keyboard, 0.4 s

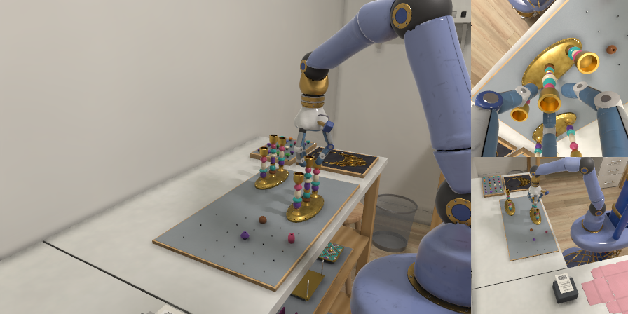R 201 350 981, 0 100 0, -97 0 24, 36, tips 0 -26 147, 23 13 147, -22 13 147. Base. Camera 1330, 0 33 94, 100 0 0

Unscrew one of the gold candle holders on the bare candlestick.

> a1 e45
